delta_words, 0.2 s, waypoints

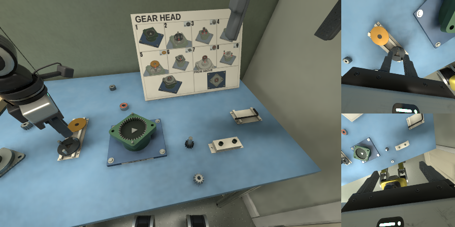R 138 57 194, 0 100 0, 100 0 1, 110. L -291 309 218, 0 100 0, 71 0 -71, 30. Base. Camera 390, 0 75 66, 100 0 0

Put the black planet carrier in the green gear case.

R right 0 L left 1 down 7 near 1 tipaway 0 B500500500
